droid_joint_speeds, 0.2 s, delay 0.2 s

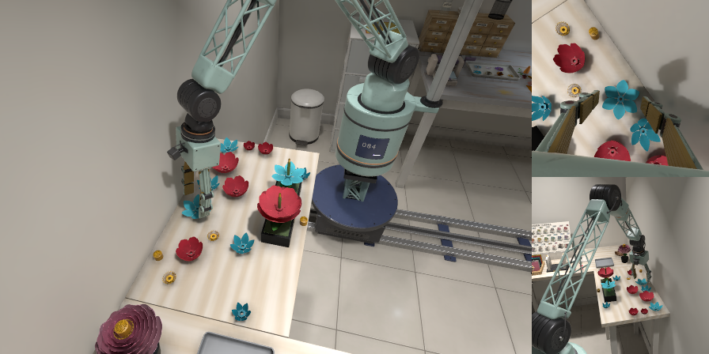R joints 40 43 96 0 29 2, 704 -575 53, 15 -13 -98, -67 -74 -1, 104. Torso joints 21. Base. Camera 1278 -208 788, -69 -17 -70, -23 97 0

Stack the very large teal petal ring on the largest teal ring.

[0.00, 0.03, 0.00, 0.00, -0.03, 0.00, 0.43, 0.000, 0.000, 0.000, 0.00]
